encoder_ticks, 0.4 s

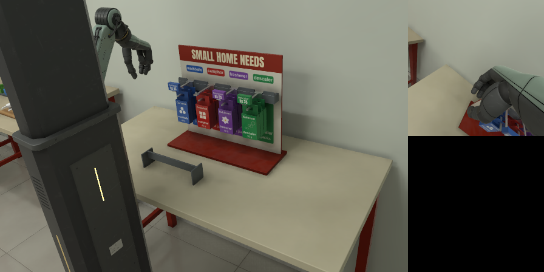R joints 85 12 132 2 -108 -2, 144 -472 1073, 0 1 -100, 13 -99 -1, 32, tips 19 30 148, 30 82 150, 8 81 150, -13 48 80. Torso joints 724. Base. Camera -966 440 1522, 58 -66 -47, -78 -62 -9
3020,2189,3547,2069,824,2030,32,19,30,148,30,82,150,8,81,150,-13,48,80,724,0,0,2048

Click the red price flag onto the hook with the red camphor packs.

3022,2191,3547,2070,822,2029,33,19,30,148,30,82,150,8,81,150,-13,48,80,681,0,0,2048
